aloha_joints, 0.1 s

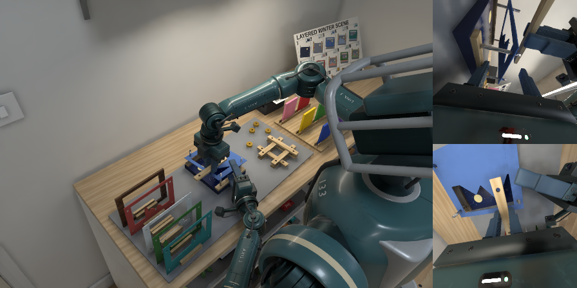R joints 99 12 -107 81 -79 77 -21, 490 -13 912, 0 0 -100, -100 4 0, 17. L joints 17 19 -65 108 -57 -37 -13, 446 -69 882, 86 -51 1, -1 0 100, 64. Torso joints 366. Base. Camera 9 515 1694, 48 -55 -69, -73 -68 3
[0.293, 0.326, -1.128, 1.890, -0.987, -0.645, -0.229, 0.59, 1.729, 0.205, -1.862, 1.410, -1.372, 1.345, -0.371, 0.16, 0.366, 0.000, 0.000, 0.000]

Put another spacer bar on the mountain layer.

[0.293, 0.326, -1.128, 1.891, -0.988, -0.644, -0.228, 0.59, 1.711, 0.206, -1.873, 1.418, -1.388, 1.325, -0.362, 0.11, 0.366, 0.000, 0.000, 0.000]
